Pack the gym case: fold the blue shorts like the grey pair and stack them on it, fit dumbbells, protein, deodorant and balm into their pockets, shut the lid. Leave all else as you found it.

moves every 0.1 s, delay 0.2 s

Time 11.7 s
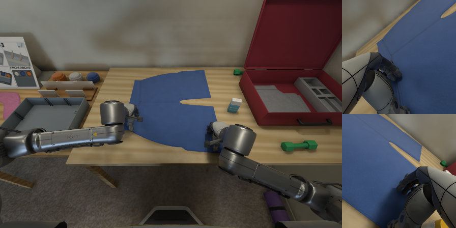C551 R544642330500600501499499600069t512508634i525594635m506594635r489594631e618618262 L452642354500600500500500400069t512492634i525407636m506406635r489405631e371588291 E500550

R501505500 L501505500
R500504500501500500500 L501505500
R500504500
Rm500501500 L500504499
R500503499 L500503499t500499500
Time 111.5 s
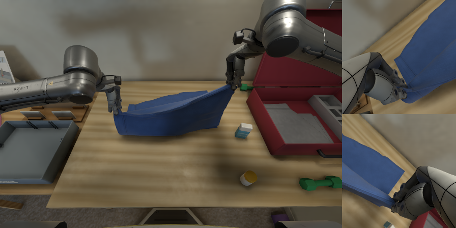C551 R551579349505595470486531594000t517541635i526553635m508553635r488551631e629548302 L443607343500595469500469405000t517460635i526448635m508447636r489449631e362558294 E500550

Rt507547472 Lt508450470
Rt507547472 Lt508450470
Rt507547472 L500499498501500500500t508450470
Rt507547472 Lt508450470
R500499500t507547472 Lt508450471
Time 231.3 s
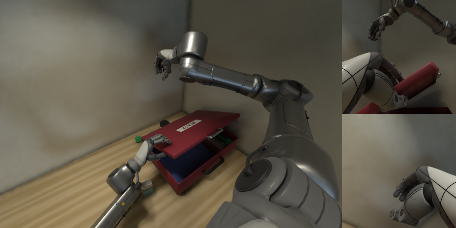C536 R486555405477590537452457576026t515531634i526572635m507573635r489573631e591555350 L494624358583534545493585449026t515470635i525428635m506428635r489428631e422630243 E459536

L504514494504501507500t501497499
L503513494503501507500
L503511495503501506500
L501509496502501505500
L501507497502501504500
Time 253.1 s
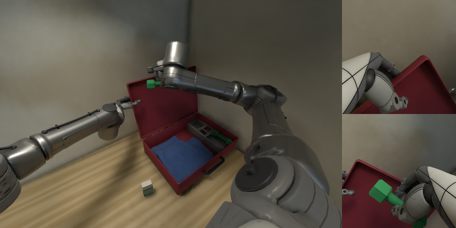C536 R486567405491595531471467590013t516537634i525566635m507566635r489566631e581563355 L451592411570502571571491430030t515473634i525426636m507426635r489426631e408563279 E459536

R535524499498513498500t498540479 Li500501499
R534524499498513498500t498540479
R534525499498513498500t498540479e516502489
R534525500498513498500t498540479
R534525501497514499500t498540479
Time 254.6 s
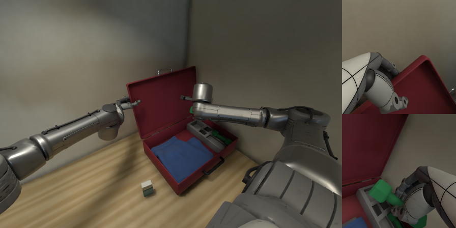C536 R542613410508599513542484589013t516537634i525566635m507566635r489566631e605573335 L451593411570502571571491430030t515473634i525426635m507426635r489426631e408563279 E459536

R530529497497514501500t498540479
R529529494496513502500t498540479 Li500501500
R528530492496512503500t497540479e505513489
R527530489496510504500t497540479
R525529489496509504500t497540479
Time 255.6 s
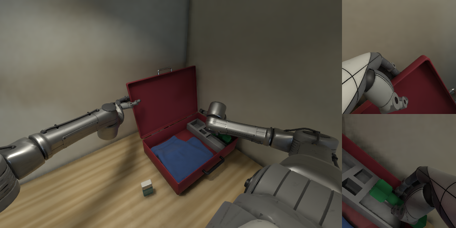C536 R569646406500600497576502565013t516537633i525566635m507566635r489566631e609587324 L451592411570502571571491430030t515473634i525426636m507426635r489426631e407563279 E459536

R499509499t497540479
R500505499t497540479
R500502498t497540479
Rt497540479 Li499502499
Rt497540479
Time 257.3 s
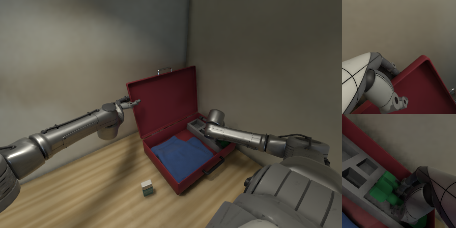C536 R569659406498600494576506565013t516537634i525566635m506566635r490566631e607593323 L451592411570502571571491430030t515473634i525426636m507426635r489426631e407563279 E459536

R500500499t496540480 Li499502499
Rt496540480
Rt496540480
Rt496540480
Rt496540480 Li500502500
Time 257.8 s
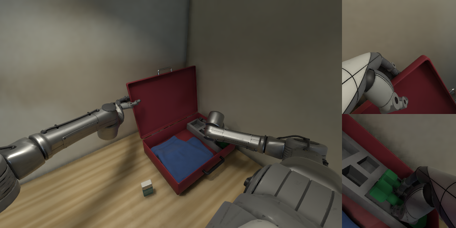C536 R569661407498600494576505565013t516537634i525566635m506566635r490566631e607594323 L451592411570502571571491430030t515473634i525426635m507426635r489426631e407563279 E459536

Rt496539480
Rt496539480
R500497498t496539480
R500498498t496540480
Rt496540480m499488495
Rt496540480
Rt496539480
Rt496539480
R500498498t496521492i498487495m500494497r500496499
Rt500501500i500499500m501500500r500500501
Rt500499500i500501500m500501500r500501500
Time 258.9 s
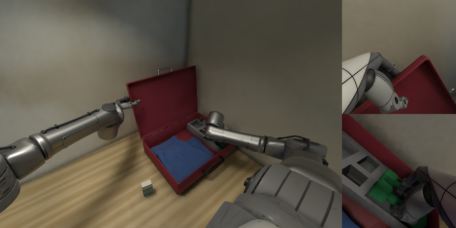C536 R569661406498600494576505565013t516537634i525566635m506566635r490566631e607594323 L451592411570502571571491430030t515473634i525426635m507426635r489426631e407563279 E459536

hold
Rt500501499i500501499m499501499r500501499
Rt500501499r500501500
Rt500497499i500503499m500504499r500505500
Rt499495500i500505500m501505500 Li500501500
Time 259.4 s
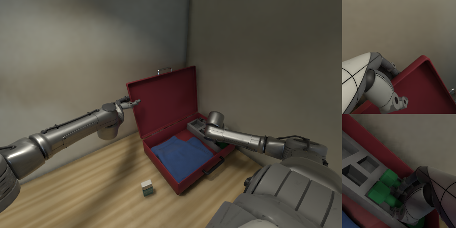C536 R569661407498600494576505565019t516534634i525569635m506568635r490567631e607594323 L451592411570502571571491430030t515473634i525426635m507426635r489426631e407563279 E459536

Ri499505500m501505500r499503500
Rm501505501r499501500
Rt500500501i500499501
Rm501504501 Li500502500
hold
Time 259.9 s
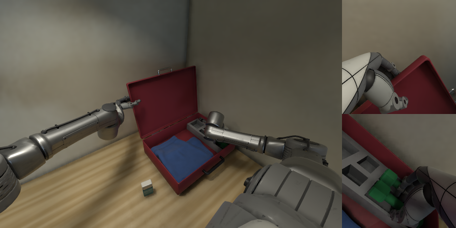C536 R569661407498600494576505565028t515529634i524574635m506572635r489572631e607594323 L451592411570501571571491430031t515473634i525426636m507426635r489426631e408563280 E459536

Ri500499500
hold
R500498499
R500496499m500504502 Li500502499
R501493499
R501489499
R500484498i500499500m500498500
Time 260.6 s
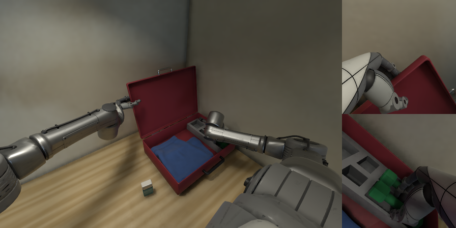C536 R569660407498600494576505565027t515530634i525573636m507573635r489572631e607594323 L451592411570502571571491430030t515473634i525426636m507426635r489426631e408563280 E459536

R499479498m500497499e502489505
R499475499m500496499
R499471499m500498499 Li499501499
R498469499501499499500
R496467498502497499500 Li499501500
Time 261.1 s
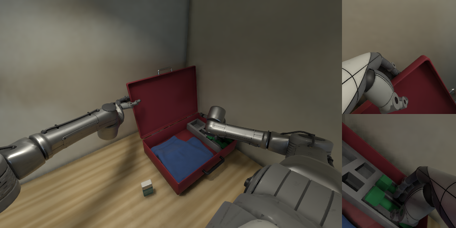C536 R569652407498600494576505565026t515530634i525572636m507573636r489572631e609589324 L451592411570502571571491430030t515473634i525426635m507426635r489426631e407563280 E459536

R492464498503494498500e504481505
R487463498504492497500
R482463498505491496500 Li500502500
R478464498506491497500
R473464499506490497500
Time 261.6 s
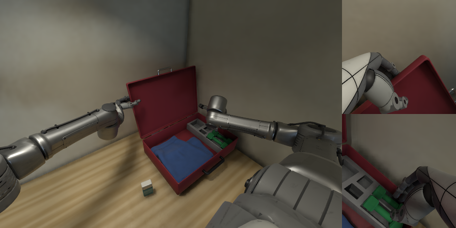C536 R565634407501600499570500571026t515530634i525571636m507572635r489572631e611580326 L451592411570501571571491430031t515473634i524425635m507426635r489426631e407563280 E459536

R470464500505490497500e491485515 Li501502500
R468465500505490497500
R468466500506491497500 Li501503499
R467468499506491497500
R466468498505490497500
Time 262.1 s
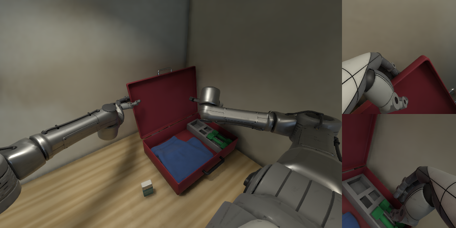C536 R551616408507599510556487582026t515530634i525571636m507572635r489572631e608573332 L451592411570502571571491430031t515473634i525426636m507426635r489426631e408563280 E459536

R467468497505490497500 Li499502500
R468467497506490497500e485490516
R469467497505490498500 Li499501500
R470467497504490500500
R471468496503489500500
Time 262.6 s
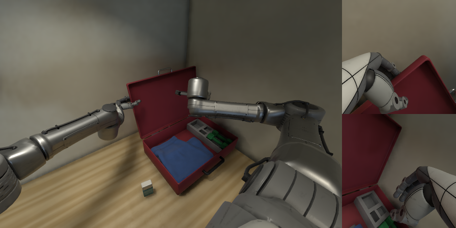C536 R534599408511597523539475588026t515530634i525571636m507572635r489572631e601568340 L451592411570502571571491430030t515473634i525427635m507426635r489426631e408563279 E459536

R471468497502489500500
R471468498502489500500
R471469498503489500500
R470470497503489500500e484493512
R469470496503489501500
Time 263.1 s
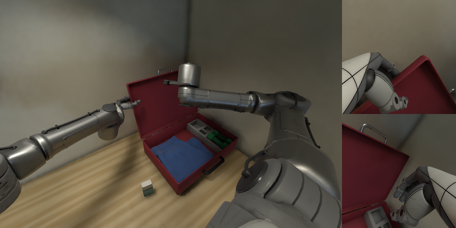C536 R518582408507595529522470593026t515530634i525571636m507572635r489572631e593564347 L451592411570502571571491430030t515473634i525426635m507426635r489426631e408563280 E459536

R470470495502489501500
R471471495502490500500
R473473495502490500500
R476475496502491500500
R480479497502493501500
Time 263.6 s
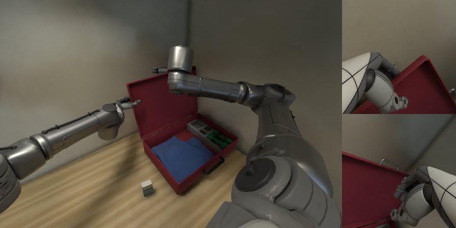C536 R501567407501594534503466594026t515530634i525571636m507572635r489572631e583560354 L451592411570502571571491430030t515473634i525426635m507426635r489426631e408563280 E459536

R483483498502494501500
R486486498502495500500 Li500501499
R489488497501496500500
R491491497501497501500
R494494498501498501500 Li500501500
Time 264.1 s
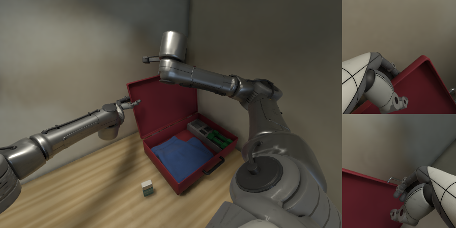C536 R491557406497593537491463592026t515530634i525571636m507572635r489572631e575558358 L451592411570502571571491430030t515473634i525426635m507426635r489426631e408563279 E459536

hold
R499498498500499500500 Li500502500
hold
Li500502500
Li500502500
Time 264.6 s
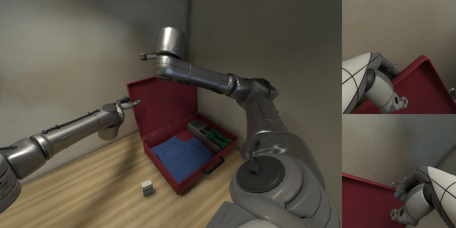C536 R488554406495593538488462592026t515530634i525571636m507572635r489572631e573558359 L451592411570502571571491430031t515473634i525425635m507426635r489426631e408563279 E459536

Lt500501500i500501500m500499500r500499500
L501497496501500500500
L502497495502500501500
L503497494502501501500
L504497492503502502500
L505496490504503503500
L507496488505504503500
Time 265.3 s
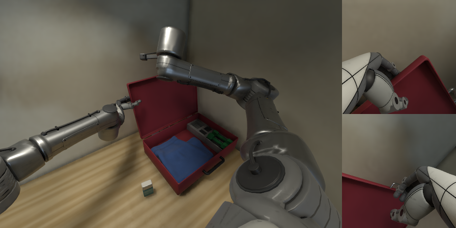C536 R488554406495593537487462592026t515530634i525571636m507572635r489572631e573558359 L452592410570501571571493430032t515473634i525425636m507425635r489425631e407564279 E459536

L507496487505504503500
L509497485506504504500
L511497482508505505500
L513498480508505506500
L514498479509505507500
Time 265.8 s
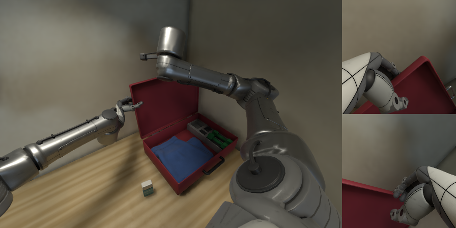C536 R488554406495593537487462592026t515530634i525571636m507572635r489572631e573558359 L456591405575500566566503425032t515474634i525425636m507425635r489425631e403569276 E459536

L516499478510506508500
L516500477510506508500e495520491
L516501477509505507500
L517502477509505508500i500499500
L517504477509506508500
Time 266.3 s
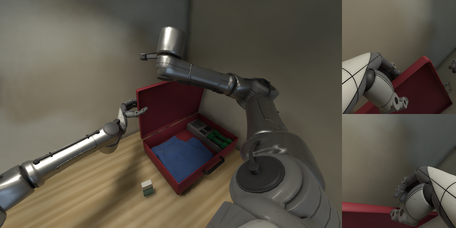C536 R488554406495593537487462592026t515530634i525571636m507572635r489572631e573558359 L464591394581501559557524421032t515474634i525426635m507425635r489425631e398577270 E459536

L515506478509506508500
L514507478509505508500
L514507479508505509500
L515508480508505509500
L515509481508505509500
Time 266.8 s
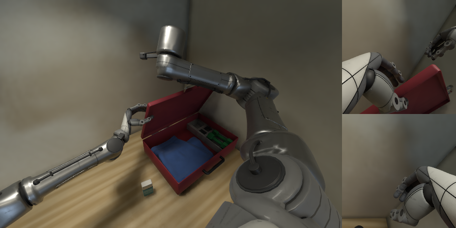C536 R488554406495593537487462592026t515530634i525571636m507572635r489572631e573557359 L473594383585506552544545422033t514475634i525425635m507425635r489425631e395586266 E459536

L515511481508505509500e503511496
L515512480508505509500t500498500
L514512481508504510500
L514513482508504510500
L513514482507504510500
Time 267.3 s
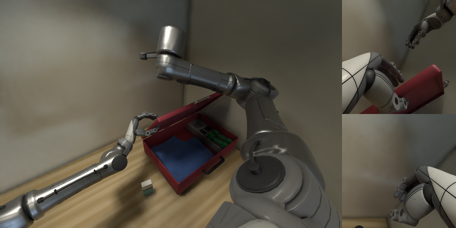C536 R487554406495593537487462592026t515530634i525571636m507572635r489572631e573558359 L481601373588514546528562427034t514475634i525425635m507425635r489425631e395592262 E459536

L513516482507504510500t500497500
L512516484507504510500e502497502
L511516485507504510500
L510517485507504511500t501496500
L510519486506503511500
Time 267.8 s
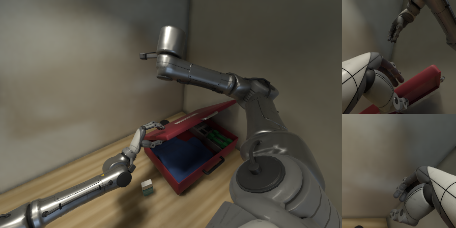C536 R487554406495593537487462592026t515530634i525571636m507572635r489572631e573558359 L488610365587525543510575435034t514475634i525425635m507425635r489425631e396594261 E459536

L510520487506503511500
L509520487507503511500
L508520488506502511500t501496499e503499503
L507519489505502510500
L506517491505502509500
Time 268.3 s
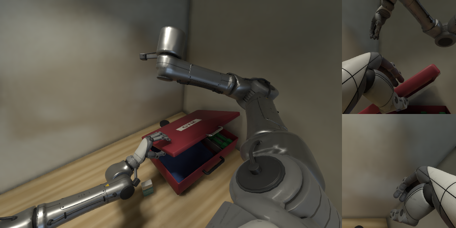C536 R487554406495593537487462592026t515530634i525571636m507572635r489572631e573558359 L493622358583537542491583445033t514474635i525425635m507425635r489425631e397596261 E459536

L505515492505501508500
L504513493504501507500
L503511494503501506500
L502509495502501505500
L502507496502501504500
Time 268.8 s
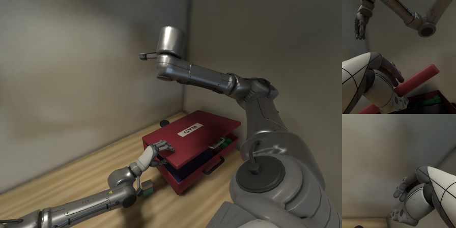C536 R487554406495593537487462592026t515530634i525571636m507572635r489572631e573558359 L496632354577546544476585453032t515473634i525425635m507425635r489425631e398597261 E459536

L501504497501500503500
L501502497501500502500t500497500
hold
L500499498500500501500
hold
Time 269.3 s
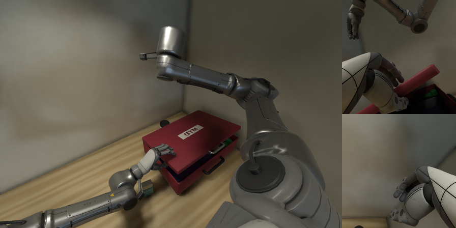C536 R487554406495593537487462592026t515530634i525571636m507572635r489572631e573558359 L497637353575549545471585456032t515474634i525425635m507425635r489425631e399598261 E459536

Lt501496499
hold
R500499499t500497500i500503500m500503500r500503500
R500501501500501500500t499494500i500506500m500506500r500507500
R500504504500502500500t498491500i500510500m500509500r500510500
R500508508499503500500t498489500i500511500m500511500r500511500
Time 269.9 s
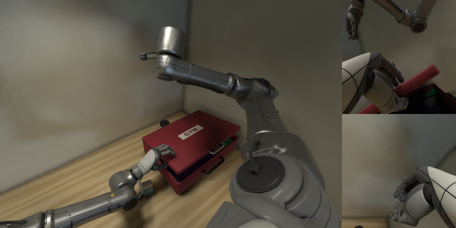C536 R488554406495593537488462592028t515529634i525573636m507573635r489573631e573558359 L497637353574550545470585456033t515474634i525425635m507425635r489425631e399598261 E459536

R500513513498504500500t498489500i500511500m500511500r500511500
R500518517497505500500t498488499i500511500m500511500r500511500
R500522520497507500500t498489499i500511500m500511500r500511500e492509502
R500526523496508500500t498488500i500511500m500511500r500511500
R500530525496509500500t498489500i500511500m500511500r500511500
